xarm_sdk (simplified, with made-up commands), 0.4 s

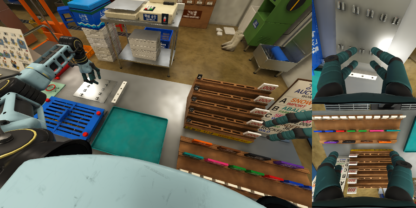R 283 -312 312, 0 0 -100, 0 100 0, 112, tips 19 -66 131, 19 66 131, -19 66 131, -19 -66 131. L 502 520 93, 0 0 -100, 98 21 0, 30, tips 19 23 131, 19 -23 131, -19 -23 131, -19 23 131. Base. Camera 125 18 573, 52 14 -84, 25 -97 0
right.set_servo_cartesian([283.4, -312.0, 312.4, -179.9, -0.1, 180.0])
right.set_gripper_position(850)
right.move_thumb(18.6, -65.9, 131.1)
right.move_index(18.6, 65.7, 131.2)
right.move_middle(-18.6, 65.7, 131.2)
right.move_ring(-18.6, -65.7, 131.2)
left.set_servo_cartesian([501.8, 520.4, 93.3, -179.7, 0.1, 102.0])
left.set_gripper_position(230)
left.move_thumb(18.8, 23.3, 131.2)
left.move_index(18.6, -23.1, 131.3)
left.move_middle(-18.6, -23.0, 131.4)
left.move_ring(-18.6, 23.0, 131.4)
base.move(0.0, 0.0, 0.0)

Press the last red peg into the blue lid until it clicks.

right.set_servo_cartesian([283.3, -314.3, 311.8, -179.9, -0.1, 180.0])
right.move_thumb(18.6, -65.8, 131.2)
left.set_servo_cartesian([501.6, 518.6, 94.4, -179.7, 0.1, 101.9])
left.set_gripper_position(232)
left.move_index(18.6, -23.5, 131.2)
left.move_middle(-18.6, -22.6, 131.3)
left.move_ring(-18.6, 22.6, 131.3)
base.move(1.0, 15.8, 0.0)
